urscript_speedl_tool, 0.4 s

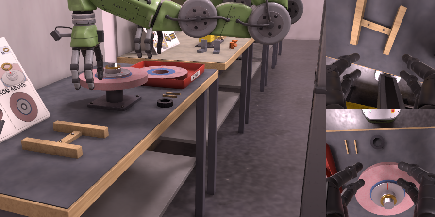R -52 243 1318, -1 100 0, -37 -1 -93, 65, tips 19 -41 146, 18 40 146, -18 41 147, -18 -41 146. L -207 258 1004, 0 100 0, 8 0 100, 80, tips 18 48 147, 18 -48 147, -18 -48 147, -18 48 147. Base. Camera 439, -1 33 95, 100 2 0

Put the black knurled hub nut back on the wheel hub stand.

speedl(in_tool([0.105, -0.018, 0.069, 0.00, 0.00, 0.00]), a=5) # right
rq_move(123) # right
set_thumb([0.000, 0.000, 0.000]) # right
set_index([0.000, 0.000, 0.000]) # right
set_middle([0.000, 0.000, 0.000]) # right
set_ring([0.000, 0.000, 0.000]) # right
speedl(in_tool([-0.001, 0.001, 0.000, 0.00, 0.00, 0.00]), a=5) # left
rq_move(94) # left
set_thumb([0.000, 0.000, 0.000]) # left
set_index([0.000, 0.000, 0.000]) # left
set_middle([0.000, 0.000, 0.000]) # left
set_ring([0.000, 0.000, 0.000]) # left
set_base([0.000, 0.000, 0.000])
